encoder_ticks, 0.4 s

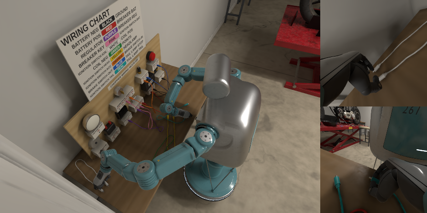R joints 90 2 -110 91 -64 100 98, 302 -84 812, 2 -53 -85, -100 -4 0, 1, tips 15 35 106, 18 57 109, 6 45 63. L joints 110 65 -125 78 -118 74 -76, 514 593 834, -5 0 -100, -14 -99 0, 10, tips 18 -29 106, 18 -65 108, 6 -44 74. Torso joints 235. Base. Camera 15 678 1927, 35 -52 -78, -87 -49 -6
3078,2074,800,3080,1324,3184,3158,1,15,35,106,18,57,109,6,45,63,3302,2787,631,2931,701,2885,1185,10,18,-29,106,18,-65,108,6,-44,74,235,0,0,2048

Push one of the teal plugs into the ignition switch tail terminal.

3068,2071,793,3069,1315,3179,3151,0,16,40,104,19,50,106,7,45,63,3302,2787,631,2931,701,2885,1185,10,18,-29,106,18,-64,107,6,-44,74,235,0,0,2048
